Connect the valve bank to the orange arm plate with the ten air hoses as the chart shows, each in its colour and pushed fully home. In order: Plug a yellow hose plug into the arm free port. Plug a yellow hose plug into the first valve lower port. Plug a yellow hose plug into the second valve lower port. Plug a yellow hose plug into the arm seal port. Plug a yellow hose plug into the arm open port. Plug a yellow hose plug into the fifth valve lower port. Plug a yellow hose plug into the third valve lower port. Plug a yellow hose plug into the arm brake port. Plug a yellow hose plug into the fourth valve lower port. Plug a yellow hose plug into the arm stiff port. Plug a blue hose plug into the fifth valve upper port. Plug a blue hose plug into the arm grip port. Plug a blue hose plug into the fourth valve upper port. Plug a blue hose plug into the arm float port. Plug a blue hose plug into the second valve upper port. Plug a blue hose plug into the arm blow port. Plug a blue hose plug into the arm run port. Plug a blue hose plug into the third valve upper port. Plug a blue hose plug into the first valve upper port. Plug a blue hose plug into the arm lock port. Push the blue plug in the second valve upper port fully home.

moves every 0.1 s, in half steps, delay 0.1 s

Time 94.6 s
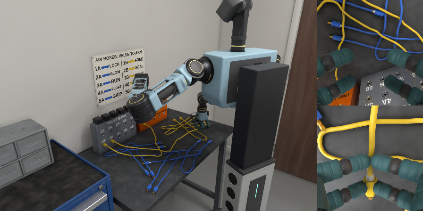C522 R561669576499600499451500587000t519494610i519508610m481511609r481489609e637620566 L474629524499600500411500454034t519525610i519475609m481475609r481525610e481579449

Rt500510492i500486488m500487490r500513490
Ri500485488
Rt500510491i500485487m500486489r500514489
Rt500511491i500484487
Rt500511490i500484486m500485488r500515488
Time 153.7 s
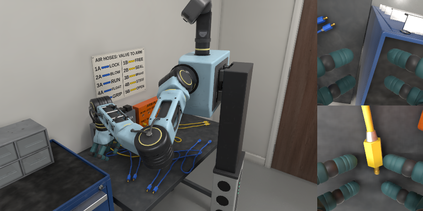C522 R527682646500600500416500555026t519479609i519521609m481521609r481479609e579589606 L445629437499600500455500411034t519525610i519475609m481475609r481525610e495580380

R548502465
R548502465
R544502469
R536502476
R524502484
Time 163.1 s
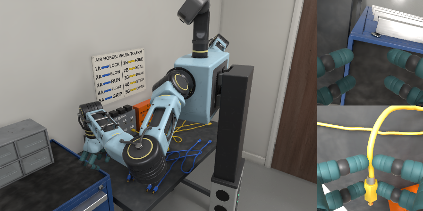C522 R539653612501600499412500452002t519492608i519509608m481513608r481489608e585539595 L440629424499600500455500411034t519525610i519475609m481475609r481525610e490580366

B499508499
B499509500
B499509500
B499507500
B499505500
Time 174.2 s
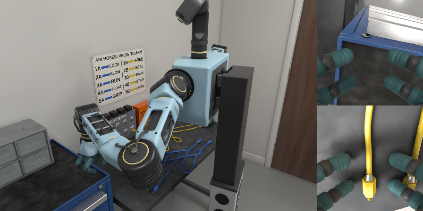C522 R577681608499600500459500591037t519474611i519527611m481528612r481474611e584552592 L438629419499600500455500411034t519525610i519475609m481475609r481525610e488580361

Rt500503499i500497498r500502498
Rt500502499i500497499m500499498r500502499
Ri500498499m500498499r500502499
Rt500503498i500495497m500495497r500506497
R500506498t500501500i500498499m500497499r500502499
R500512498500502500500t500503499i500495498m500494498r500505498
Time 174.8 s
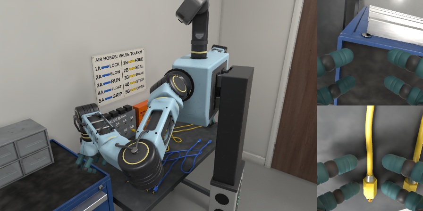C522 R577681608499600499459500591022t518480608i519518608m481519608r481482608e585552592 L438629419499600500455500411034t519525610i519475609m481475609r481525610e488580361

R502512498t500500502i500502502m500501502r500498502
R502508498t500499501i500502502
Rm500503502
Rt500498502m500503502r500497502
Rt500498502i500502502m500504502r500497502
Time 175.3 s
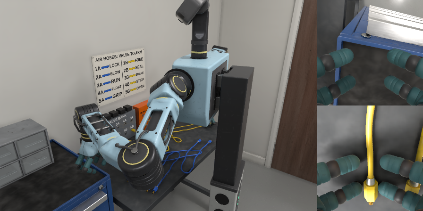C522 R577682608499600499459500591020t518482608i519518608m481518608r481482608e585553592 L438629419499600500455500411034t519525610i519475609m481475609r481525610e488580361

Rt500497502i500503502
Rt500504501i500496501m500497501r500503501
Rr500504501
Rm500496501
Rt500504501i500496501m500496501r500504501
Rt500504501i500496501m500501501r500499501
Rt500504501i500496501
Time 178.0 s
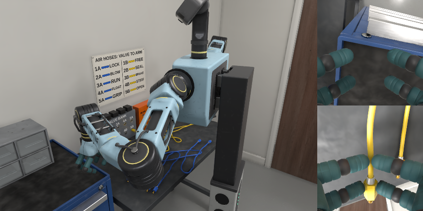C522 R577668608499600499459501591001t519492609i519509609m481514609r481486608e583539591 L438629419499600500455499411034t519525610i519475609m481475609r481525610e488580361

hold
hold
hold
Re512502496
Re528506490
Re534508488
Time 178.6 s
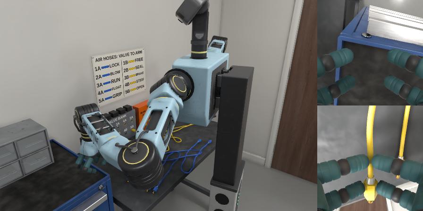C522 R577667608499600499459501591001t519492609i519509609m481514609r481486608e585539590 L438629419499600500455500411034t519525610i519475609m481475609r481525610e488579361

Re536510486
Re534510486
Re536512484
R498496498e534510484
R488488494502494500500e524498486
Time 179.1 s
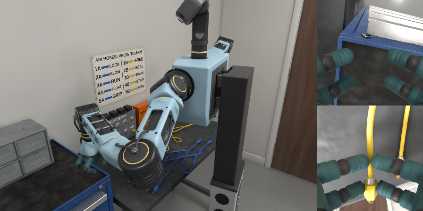C522 R577667608499600499459501591001t519492609i519509609m481514609r481486608e592541587 L438629419499600500455500411034t519525610i519475609m481475609r481525610e488580361

R474472490502484500500
R452450487502470500500
R430428483500460500500
R412412477500450500500
R400404475500444500500
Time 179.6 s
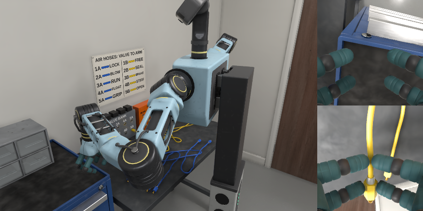C522 R567657606500600500442500582001t519492609i519509609m481514609r481486608e594535584 L438629419499600500455499411034t519525610i519475609m481475609r481525610e488580361

R394408473500436500500
R388414474500432500500
R382424472498428500500
R378428472498424500500
R374434470498422500500
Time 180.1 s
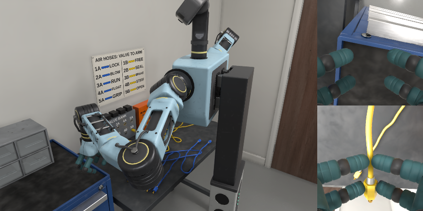C522 R544641600500600500412500547001t519492609i519509609m481514609r481486608e594531582 L438629419499600500455499411034t519525610i519475609m481475609r481525610e488580361

R374440468498420500500
R371452462498418502500
R373462456500416502500
R371470452500414502500
R369474448500416502500
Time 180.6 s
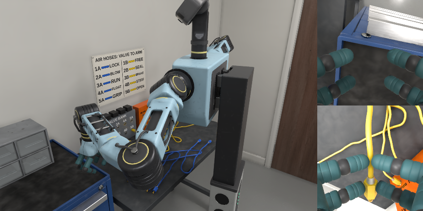C522 R519631593501600500400501492001t519492609i519509609m481514609r481487608e589545590 L438629419499600500455499411034t519525610i519475609m481475609r481525610e488580361

R371482444498418502500
R375494440500424502500e404666517
R381510430500434502500
R387522420500442500500
R393534411500448500500
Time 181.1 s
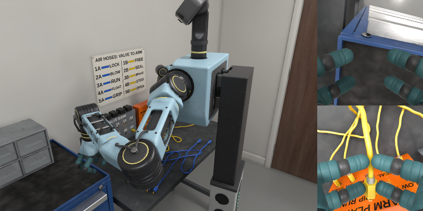C522 R495631581501600499416500445001t519492609i519509609m481514609r481487608e570576593 L438629419499600500455499411034t519525610i519475609m481475609r481525610e488580361

R397540407500452500500
R399546405502456502500
R403552405502462502500
R409566405502474504500
R417578409502484504500
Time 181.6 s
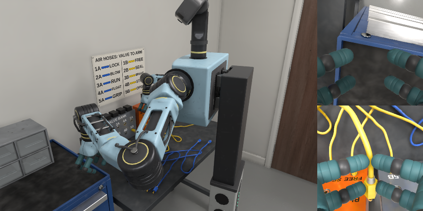C522 R475640562502600500436501424001t519492609i519509609m481514609r481487607e547592586 L438629419499600500455499411034t519525610i519475609m481475609r481525610e488580361

R425588415
R431594425500494504500
R439598443
R447600463500498504500
R460594487
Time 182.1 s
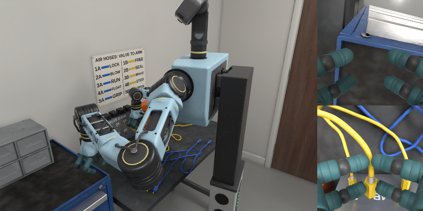C522 R460659549501600500439501421001t519492609i519509609m481514609r481488607e533600574 L438629419499600500455500411034t519525610i519475609m481475609r481525610e488580361

R470582502
R482560510
R490540510
hold
hold
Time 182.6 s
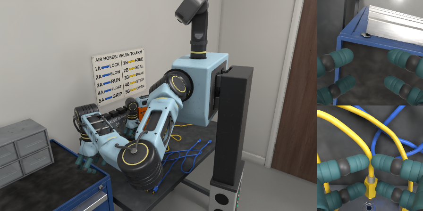C522 R456670549500600500439500421001t519492609i519509609m481514609r481488607e529603569 L438629419499600500455500411034t519525610i519475609m481475609r481525610e488580361

hold
hold
hold
hold
R502500502502500502500
R498498504506500508500
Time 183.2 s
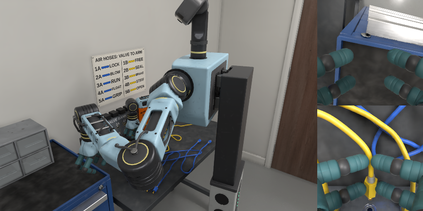C522 R456671550499600501439500421001t519491610i519509609m481514609r481488607e529603569 L438629419499600500455500411034t519525610i519475609m481475609r481525610e488580361

R494496508510498512500
R492496510508498512500
R492496512
R488498512502500504500
R486498512m500497498
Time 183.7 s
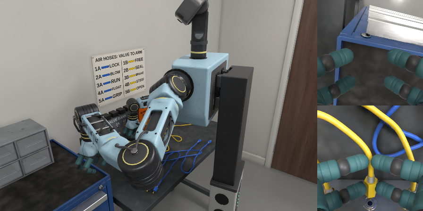C522 R454670552493600505440500420001t519491610i519509609m481513609r481488607e530602570 L438629419499600500455500411034t519525610i519475609m481475609r481525610e488580361

R484498512
R484498514
R482498516
R482498520
R482498520
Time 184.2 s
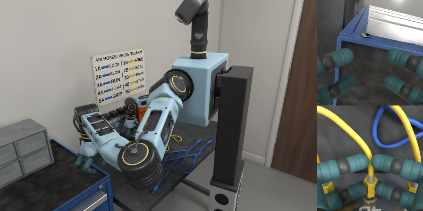C522 R450670554493600505440500420001t519491610i519509609m481513608r481488607e528602569 L438629419499600500455500411034t519525610i519475609m481475609r481525610e488580361

R482500518
R484500516
R488500512
R498500504
R506498498
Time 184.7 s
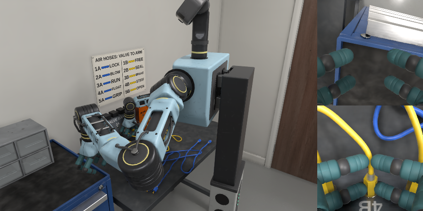C522 R448670556493600506440500420001t519491610i519508609m481512608r481489607e526601568 L438629418499600500455500411034t519525610i519475609m481475609r481525610e488580361

R508498498
hold
hold
hold
hold
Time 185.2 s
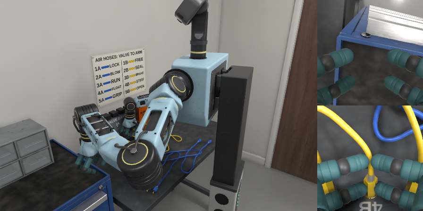C522 R449670555493600506440500420001t519491610i519508609m481512608r481489607e527601568 L438629419499600500455500411034t519525610i519475609m481475609r481525610e488580361

Rr500502500
Rt500504497i500495497m500497499
hold
R504500500m500497498r500502499
Rt500505497i500494497m500496498r500503499
Rt500505496i500493496m500495497r500504498
Rt500506496i500493495r500504497
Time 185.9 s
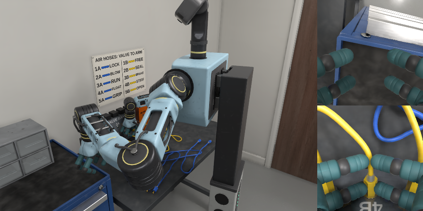C522 R449670555493600506440500420000t519492610i519508609m481512608r481489607e527601569 L438629419499600500455500411034t519525610i519475609m481475609r481525610e488580361

Ri500492495m500494497r500505497
Rt500507495i500492494m500494496
Rt500504496i500494495m500495497r500504497
Rt500496499i500503499m500502500r500497500
Rt500487500i500513501m500510502r500489502
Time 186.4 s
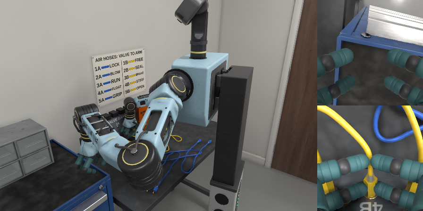C522 R449670555493600506440500420002t519491609i519508608m481512608r481489607e527601569 L438629419499600500455500411034t519525610i519475609m481475609r481525610e488580361

Rt500485500i500517501m500513502r500486502
R504492500t500487500m500512502r500488502
R506482498t500494500m500506501
R516462494498500500500i500503500r500497501
R532440486496500496500
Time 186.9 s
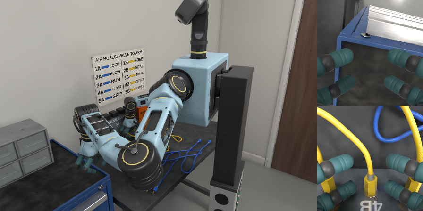C522 R450668555493600505440500420034t519475609i519525610m481525610r481475609e528601569 L438629419499600500455500411034t519525610i519475609m481475609r481525610e488580361

R554432491496502494500
R578438503494504492500
R600452527494506492500
R619468548496508494500
R631480564496508494500
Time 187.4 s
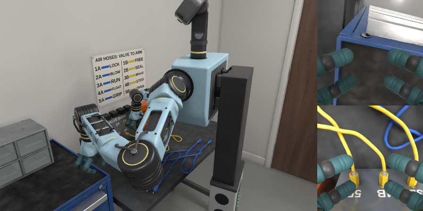C522 R465657557496600502437500422034t519475609i519525610m481525610r481475610e540599578 L438629419499600500455500411034t519525610i519475609m481475609r481525610e488580361

R637486570498510496500
R637486572498510496500
R637484570498510496500
R635484570498510496500
R635486572498510496500
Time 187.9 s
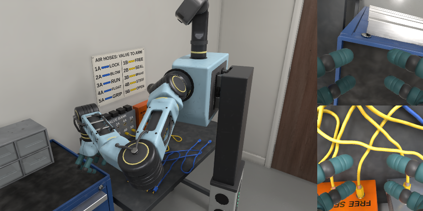C522 R491654571498600501432499426034t519475609i519525610m481525610r481475610e566588589 L438629419499600500455500411034t519525610i519475609m481475609r481525610e488580361

R633488574498510496500
R629488572498510496500
R613488564498508496500
R589490551498506496500
R560494535
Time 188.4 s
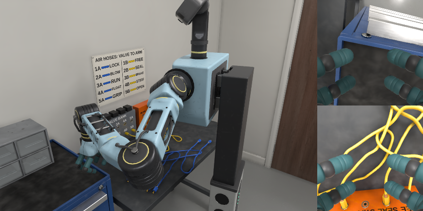C522 R514652584500600500428500431034t519475609i519525610m481525610r481475610e583564592 L438629419499600500455500411034t519525610i519475609m481475609r481525610e488580361

R534496520
hold
R506498502500502500500
hold
hold
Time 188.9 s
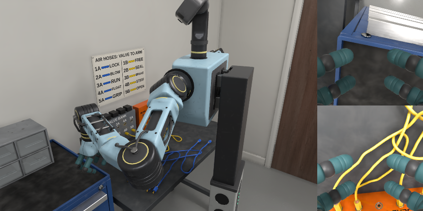C522 R518652587500600500427500432034t519475609i519525610m481525610r481475610e585559592 L438629419499600500455500411034t519525610i519475609m481475609r481525610e488580361

hold
hold
hold
R502500498
R500500496
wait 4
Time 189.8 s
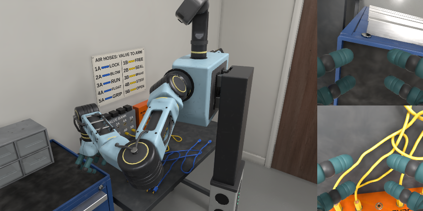C522 R518652586500600500427500432034t519475609i519525610m481525610r481475610e585559592 L438629419499600500455500411034t519525610i519475609m481475609r481525610e488580361

B499496503
B498485510
B496470520
B494458528
R510504512498500500500 B493451533
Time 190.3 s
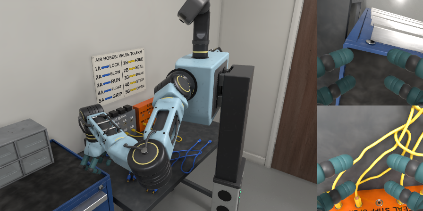C522 R518651593501600500430501428034t519475609i519525610m481525610r481475610e584559603 L446629421500600500459500409034t519525610i519475609m481475609r481525610e500579367

B493451532
B494458528
B496472519
B498488509
hold
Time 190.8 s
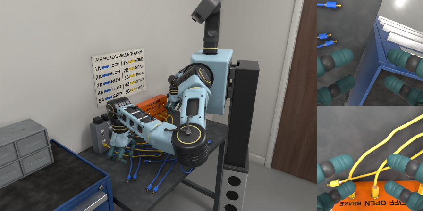C522 R519652607501600499437500423034t519475609i519525610m481525610r481475610e583559621 L462628430499600499467499406034t519525610i519475609m481475609r481525610e519580379

hold
hold
hold
hold
hold
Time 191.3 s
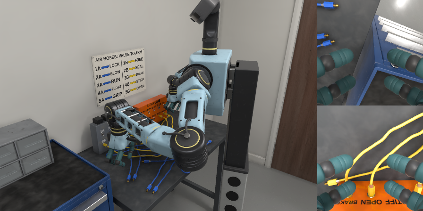C522 R518652606501600500437500423034t519475609i519525610m481525610r481475610e583559620 L461629429499600500467500406034t519525610i519475609m481475609r481525610e519580379

hold
hold
R506500510500506500500t500497503i500503503m500504503r500497503
R514502526500512500500t500485515i500517518m500517518r500483518
R527508556500524500500t500474521i500530521m500530521r500471521
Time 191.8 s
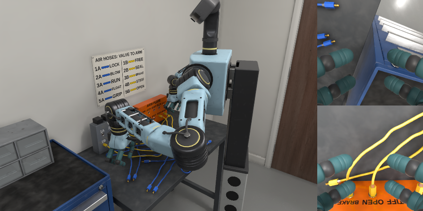C522 R519652607501600499435500424043t519470615i519529615m481529615r481470615e583558621 L461629429499600500467500406034t519525610i519475609m481475609r481525610e519580379

R539512579502536500500t500466517i500534517m500533517r500467517
R547512599500544500500t500477508r500477507
R554512609500550500500i500515501m500515501r500485501
R556510613502550500500t500494499
R552510609502548500500
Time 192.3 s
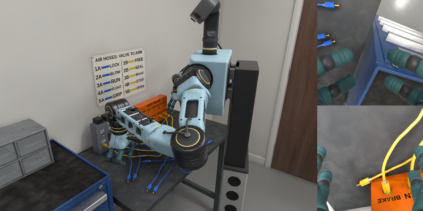C522 R527654626501600499416500446112t519437632i519565631m481565632r481435631e585551620 L461629429499600500467500406034t519525610i519475609m481475609r481525610e519580379

R543506591502540500500
R531504568502530500500
R519502538
hold
hold
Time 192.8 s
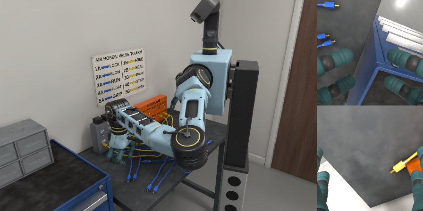C522 R533656639501600499407500463112t519434631i519566631m481566631r481434631e586549620 L461629429499600500467500406034t519525610i519475609m481475609r481525610e519580379

hold
R502498500
hold
R502502512
R500506534
R495512558
R489516578500500502500
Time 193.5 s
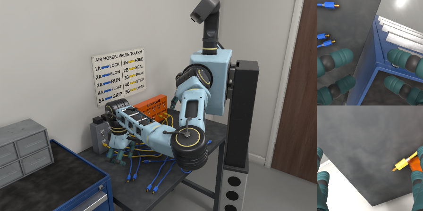C522 R533656642501600500407501463112t519434631i519566631m481566631r481434631e585552620 L461629429499600500467500406034t519525610i519475609m481475609r481525610e519580379

R479526586
R463534583
R453546573
R445556561
R453564543
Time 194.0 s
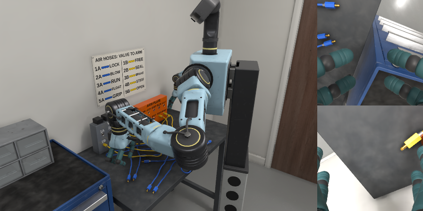C522 R526663658500600498407499463112t519434631i519566631m481566631r481434631e578571620 L461629429499600500467500406034t519525610i519475609m481475609r481525610e519580379

R468572522
R488564504
R508548492502502500500
R522528482502504500500
R532514472502506500500
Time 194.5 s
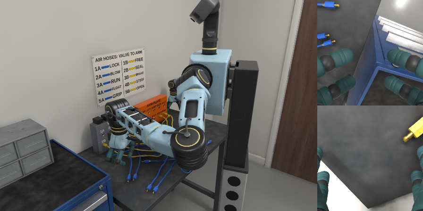C522 R522675662500600499407500464112t519434631i519566631m481566631r481434631e572582617 L461629429499600500467500406034t519525610i519475609m481475609r481525610e519580379

R538504465502506500500
R539500461500506500500
R541498459500508500500
R543498455500514500500
R545498449498524500500
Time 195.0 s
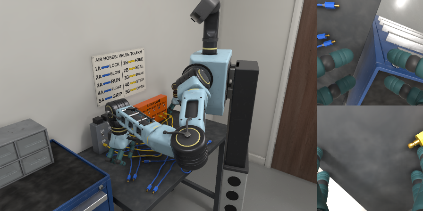C522 R529676655500600500405500468112t519434631i519566631m481566631r481434631e579574619 L461629429499600500467500406034t519525610i519475609m481475609r481525610e519580379

R549500443498532500500
R551500441498538500500
R551500437498540500500
R549498435498542500500
R545496433498544500500
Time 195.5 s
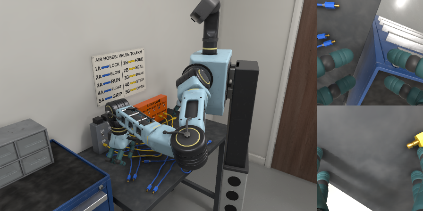C522 R539676644500600500400500491112t519434631i519566631m481566631r481434631e584563620 L461629429499600500467499406034t519525610i519475609m481475609r481525610e519580379

R541496429498548500500
R539498427498548500500
R535492430498546500500
R531480440498542500500
R515462454500538500500
